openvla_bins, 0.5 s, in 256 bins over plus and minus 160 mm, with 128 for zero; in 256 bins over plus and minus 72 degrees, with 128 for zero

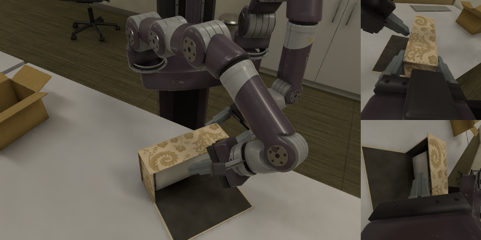R 36 115 639, -69 26 68, -38 -92 -3, 0. L 103 44 716, -83 56 -7, -46 -61 64, 80. Camera 628, 2 -74 -67

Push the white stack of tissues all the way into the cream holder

117 110 90 118 132 118 1 128 128 128 128 128 129 254
